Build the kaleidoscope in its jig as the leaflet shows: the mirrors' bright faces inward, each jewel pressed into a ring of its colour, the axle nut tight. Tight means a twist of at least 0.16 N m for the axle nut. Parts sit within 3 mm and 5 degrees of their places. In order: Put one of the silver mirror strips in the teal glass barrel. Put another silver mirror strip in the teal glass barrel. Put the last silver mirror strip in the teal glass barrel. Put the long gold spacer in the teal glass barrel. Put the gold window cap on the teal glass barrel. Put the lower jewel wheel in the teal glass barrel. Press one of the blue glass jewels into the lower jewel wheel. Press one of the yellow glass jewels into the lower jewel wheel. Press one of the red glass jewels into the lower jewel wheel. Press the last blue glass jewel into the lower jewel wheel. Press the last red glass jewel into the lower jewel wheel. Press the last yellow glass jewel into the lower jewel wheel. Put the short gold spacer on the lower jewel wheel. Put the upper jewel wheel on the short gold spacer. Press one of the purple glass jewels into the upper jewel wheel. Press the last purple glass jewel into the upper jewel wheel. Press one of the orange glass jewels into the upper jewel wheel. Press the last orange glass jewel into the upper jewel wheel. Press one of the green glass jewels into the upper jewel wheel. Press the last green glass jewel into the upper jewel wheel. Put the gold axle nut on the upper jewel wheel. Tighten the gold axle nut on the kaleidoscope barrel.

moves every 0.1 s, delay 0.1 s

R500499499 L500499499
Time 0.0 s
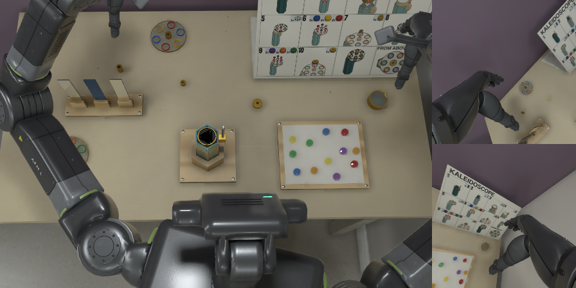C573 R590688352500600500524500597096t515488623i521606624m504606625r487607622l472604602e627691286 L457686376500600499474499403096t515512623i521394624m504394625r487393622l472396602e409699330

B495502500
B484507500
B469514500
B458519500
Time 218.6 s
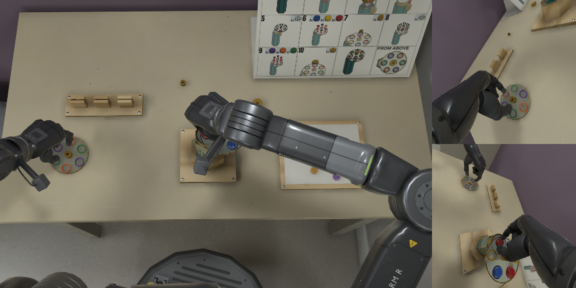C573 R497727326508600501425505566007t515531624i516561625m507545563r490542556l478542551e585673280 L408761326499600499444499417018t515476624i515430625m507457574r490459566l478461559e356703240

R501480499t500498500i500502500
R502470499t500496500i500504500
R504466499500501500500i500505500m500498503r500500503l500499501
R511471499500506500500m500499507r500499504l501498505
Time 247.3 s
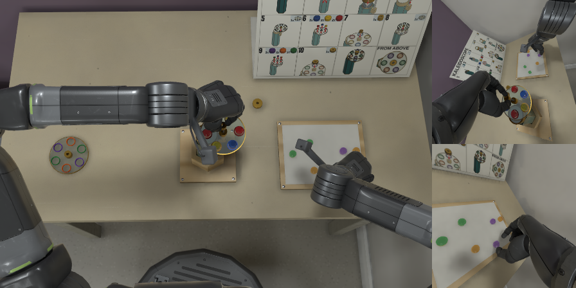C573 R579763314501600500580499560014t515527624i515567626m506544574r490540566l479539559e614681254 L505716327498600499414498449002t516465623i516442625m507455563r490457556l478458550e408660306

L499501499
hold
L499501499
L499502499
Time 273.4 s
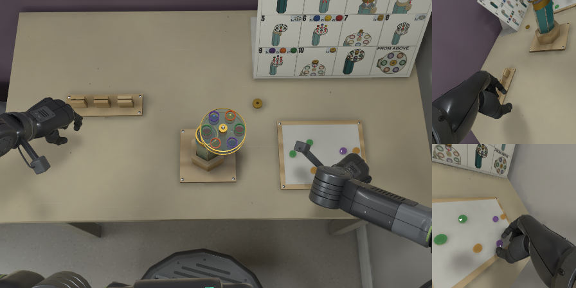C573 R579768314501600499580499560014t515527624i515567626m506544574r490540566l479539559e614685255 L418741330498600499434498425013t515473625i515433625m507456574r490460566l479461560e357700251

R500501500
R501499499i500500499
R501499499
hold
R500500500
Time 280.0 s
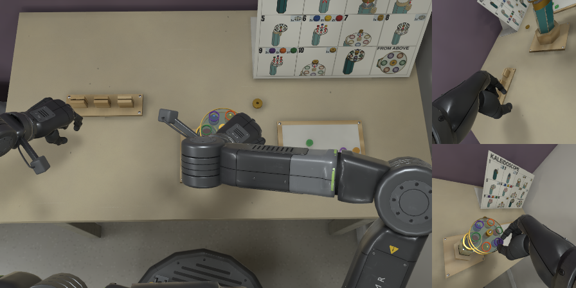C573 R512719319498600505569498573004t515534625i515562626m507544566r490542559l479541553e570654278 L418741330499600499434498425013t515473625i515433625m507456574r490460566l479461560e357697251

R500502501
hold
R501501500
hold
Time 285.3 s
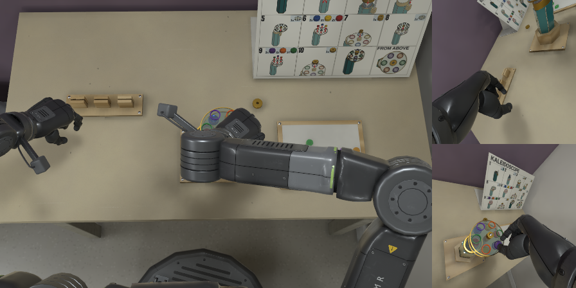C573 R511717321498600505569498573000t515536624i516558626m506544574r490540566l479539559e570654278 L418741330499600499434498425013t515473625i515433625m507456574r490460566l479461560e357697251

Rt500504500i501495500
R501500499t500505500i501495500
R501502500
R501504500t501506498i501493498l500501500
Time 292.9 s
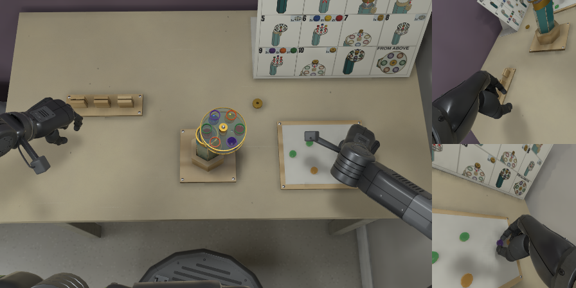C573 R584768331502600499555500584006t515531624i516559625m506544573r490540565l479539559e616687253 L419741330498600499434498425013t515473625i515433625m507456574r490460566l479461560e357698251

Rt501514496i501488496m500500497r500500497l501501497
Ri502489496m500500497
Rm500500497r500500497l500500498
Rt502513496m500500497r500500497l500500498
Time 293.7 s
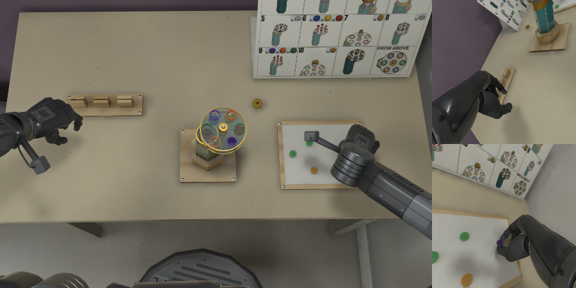C573 R584768331502600499555500584005t515532624i516559625m506544566r491541557l479540552e616687253 L419741330498600499434498425013t515473625i515433625m507456574r490460566l479461560e357698251

R501497499m500500497r499501499
R500493499
R500488500
R500483500m500501500r500502499l500501499
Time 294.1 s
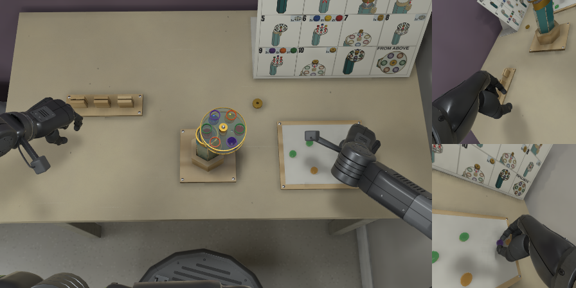C573 R584766331502600499555500584005t515532624i516559625m506544563r490542556l479541551e616687253 L419741330498600499434498425013t515473625i515433625m507456574r490460566l479461560e357698251

R497478500
R491472500499501500500
R485468501499502500500
R482466503499503499500
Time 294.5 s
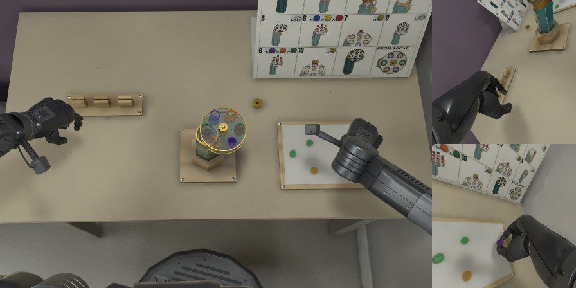C573 R581757331502600499556500583005t515532624i516559625m506545563r490543556l478542550e616683252 L419741330498600499434498425013t515473625i515433625m507456574r490460566l479461560e357698251

R481468503499503499500
R479470502499503499500
R477473502499503500500
R475475502499503500500e484482515
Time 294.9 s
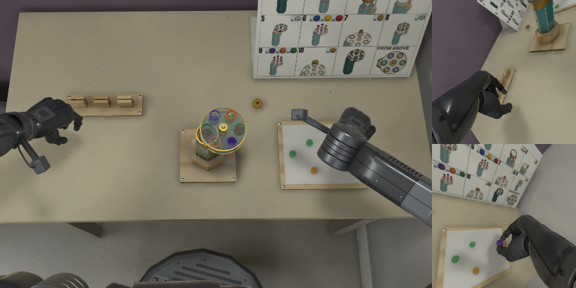C573 R573744332503600498559500580005t515532624i516559625m506545563r490543556l478542550e612677256 L418741330498600499434498425013t515473625i515433625m507456574r490460566l479461560e357698251

R474476503499502499500 Le500500500
R473476503499502499500
R472479502499503500500
R471476502
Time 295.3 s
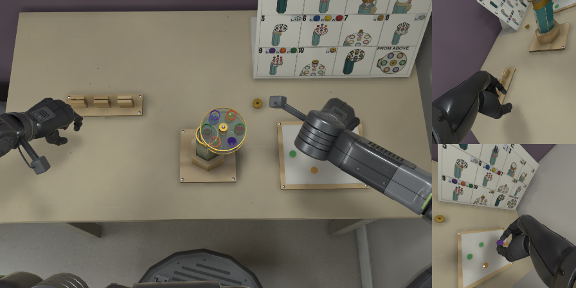C573 R560733333503600496563501578005t515532624i516559625m506545563r490543556l478542550e603669264 L418741330498600499434498425013t515473625i515433625m507456574r490460566l479461560e357698251

R471477502499502499500
R471477502499502499500
R471478502499503499500e474483514
R472477502
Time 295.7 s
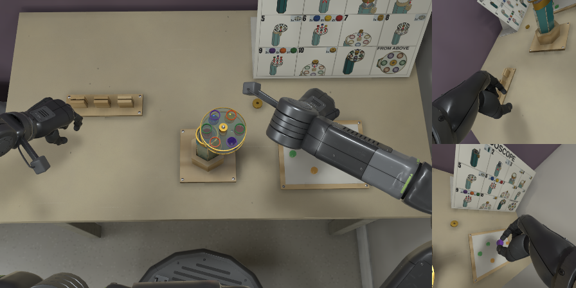C573 R549725334504600495565501576005t515532624i516559625m506545563r490543556l478542550e596665269 L418741330498600499434498425013t515473625i515433625m507456574r490460566l479461560e357698251

R472478502499502500500t503513496
R471479501499503500500
R469481502
R469484502500502499500
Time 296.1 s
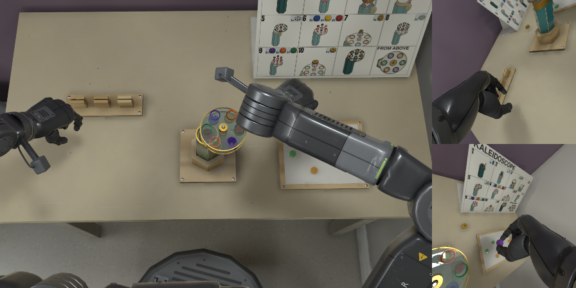C573 R535715335505600494568502573005t516532624i516559625m506545563r490543556l478542550e582658275 L418741330498600499434498425013t515473625i515433625m507456574r490460566l479461560e357697251

R468488501500502499500
R467493501499502500500
R465496501499502500500
R464500500
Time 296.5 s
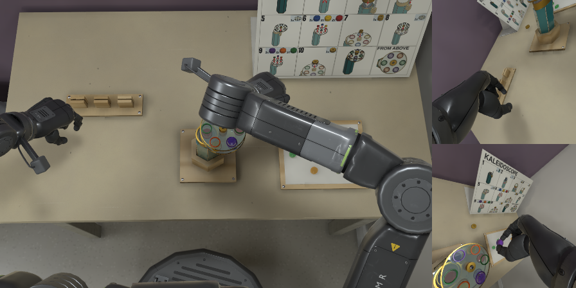C573 R520712335505600492570502571005t516532624i516559625m506545563r490543556l478542550e569656280 L418741330498600499434498425013t515473625i515433625m507456574r490460566l479461560e357697251

R464502500500502500500
R464503500500502500500e465509512
R469504499e471514512
R479509499500501500500
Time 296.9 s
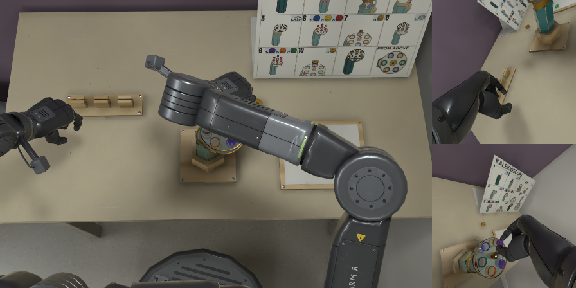C573 R506714335506599492572501570005t516532624i516559625m506545563r490543556l478542550e555659284 L418741330498600499434498425013t515473625i515433625m507456574r490460566l479461560e357698251

R489511499
R497513499
R501509499
hold
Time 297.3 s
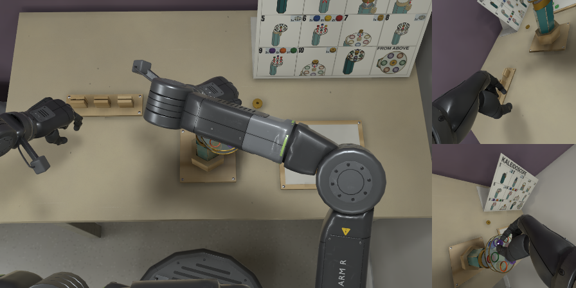C573 R503718335506599492572501569005t516532624i516559625m506545563r490543556l478542550e553662286 L418741330498600499434498425013t515473625i515433625m507456574r490460566l479461560e357698251

hold
hold
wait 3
R501498498t500513496
hold
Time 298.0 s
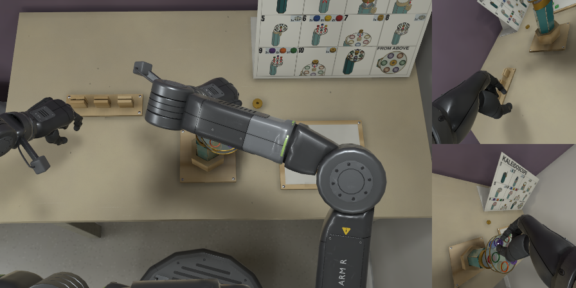C573 R503719335506599492572502569005t516532624i516559625m506545563r490543556l478542550e553662286 L418741330498600499434498425013t515473625i515433625m507456574r490460566l479461560e357698251

hold
hold
R501500500
R501500501
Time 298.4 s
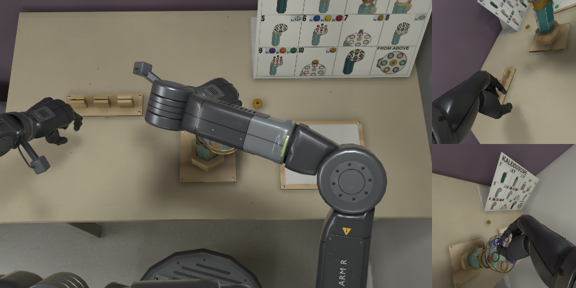C573 R503719335506599492572502569005t515532624i516559625m506545563r490543556l478542550e553662286 L418741330498600499434498425013t515473625i515433625m507456574r490460566l479461560e357698251

R501501502
R500501502
R500501501
R501501500
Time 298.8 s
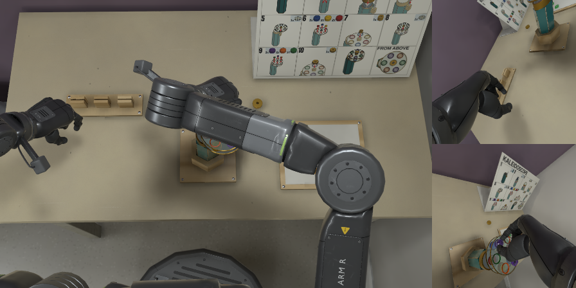C573 R503719336506599492572502569005t515532624i516559625m506545563r490543556l478542550e553663286 L418741330498600499434498425013t515473625i515433625m507456574r490460566l479461560e357698251

hold
R501500499
R501500499
R501501499
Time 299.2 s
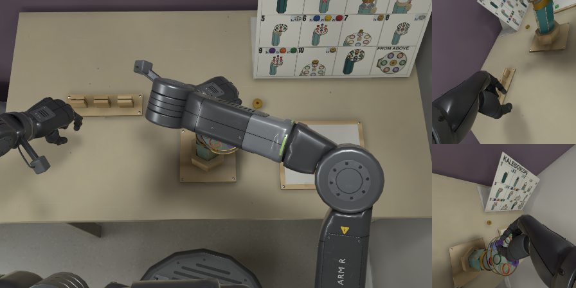C573 R503720336506599492572502569005t515532624i516559625m506545563r490543556l478542550e553663286 L418741330498600499434498425013t515473625i515433625m507456574r490460566l479461560e357698251

hold
R501501499t502513496i501489497
hold
R500501499
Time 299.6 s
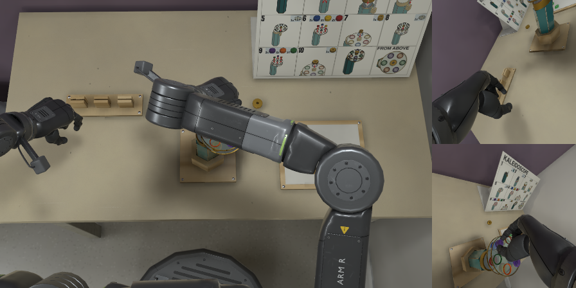C573 R503721336506599492572502569005t515532624i516559626m506545563r490543556l478542550e553663286 L418741330498600499434498425013t515473625i515433625m507456574r490460566l479461560e357698251

R500501499
hold
R501502499
hold
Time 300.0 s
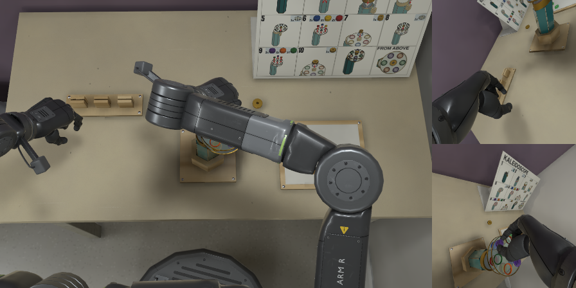C573 R503721336506600492572501569005t515532624i516559626m506545563r490543556l478542550e552664286 L418741330498600499434498425013t515473625i515433625m507456574r490460566l479461560e357698251

R501499499
hold
hold
hold
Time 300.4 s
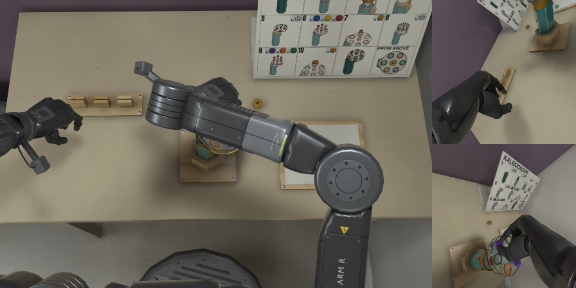C573 R503721336506600492572501569005t515532624i516559626m506545563r490543556l478542550e553664286 L418741330498600499434498425013t515473625i515433625m507456574r490460566l479461560e357698251

hold
hold
hold
R501499499
R501498499
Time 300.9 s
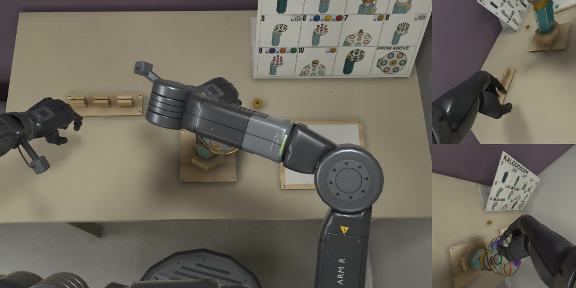C573 R503721336506599492572502569005t515532624i516559626m506545563r490543556l478542550e553664286 L418741330498600499434498425013t515473625i515433625m507456574r490460566l479461560e357698251

hold
R501498498
hold
R501500498
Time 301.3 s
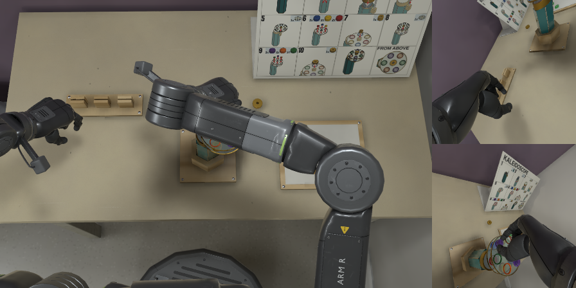C573 R503720336506599492572502569005t516532624i516559626m506545563r490543556l478542550e553663286 L418741330499600499434498425013t515473625i515433625m507456574r490460566l479461560e357698251

hold
R501501499
R501501499
R501501499
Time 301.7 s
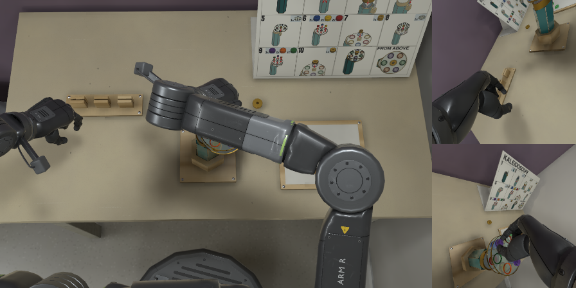C573 R503721336506599492572502569005t515532624i516559626m506545563r490543556l478542550e553664286 L418741330498600499434498425013t515473625i515433625m507456574r490460566l479461560e357698251

R501501499
Re499507503
R501501499
R501502500e500510504
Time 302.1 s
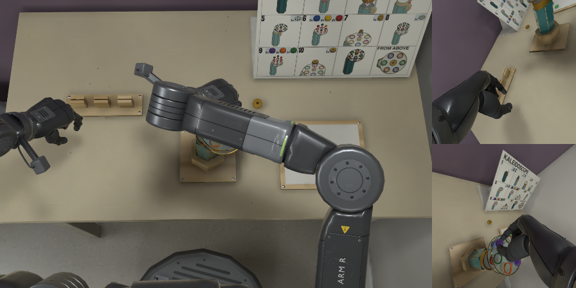C573 R503721336506599492572501569005t515533624i516559626m506545563r490543556l478542550e553665287 L418741330498600499434498425013t515473625i515433625m507456574r490460566l479461560e357699251

R501499499e498500500
R501499499 Le500501500
hold
hold
